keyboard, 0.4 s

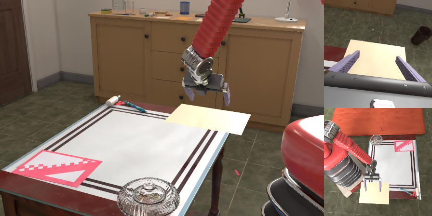R 185 474 1285, 26 71 65, 93 0 -38, 126. Camera 1195, 0 37 93, 100 -1 0

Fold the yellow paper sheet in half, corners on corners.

> d2 f43 w11
